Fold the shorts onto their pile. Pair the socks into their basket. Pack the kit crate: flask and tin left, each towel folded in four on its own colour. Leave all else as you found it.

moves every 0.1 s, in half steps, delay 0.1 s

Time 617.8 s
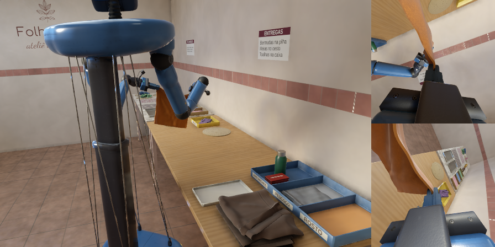C516 R501589739461554575510422561003e491593633 L447569724592530526492449586003e374603649

R492470497499498478500 L485508489515502489500
R494470496497498478500 L485508489513502489500
R494472496497498480500 L487510489513504489500
R492476496499498482500 L487510489513504489500
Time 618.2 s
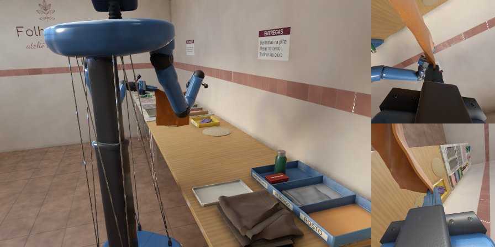C516 R500583738469561573495422562003e489591636 L444571722594518527488440579003e370605640

R494480494499498484500 L488508493513502491500
R494480494499498486500 L490506493510500493500
R494482496499498488500 L492506494508500493500
R496486498499498490500 L494504494506502494500
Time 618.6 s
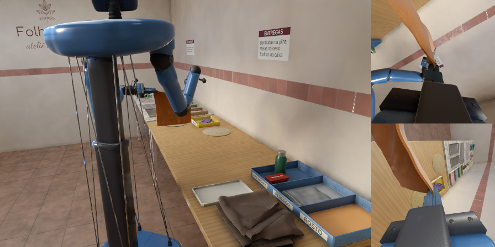C516 R499578737476565573485424563003e488590638 L441573720596509527485434574003e368605634

R498492500 L496502496
R498496500500500498500
hold
hold
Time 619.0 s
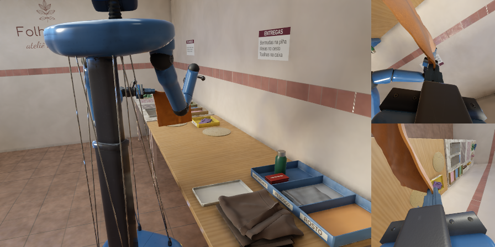C516 R498576737479566572481425563003e488590640 L440574719596506526484433572003e368605632

R500500498
L500500500
R500506500 L500506500
R500516500e500518500 L500516500e500518498
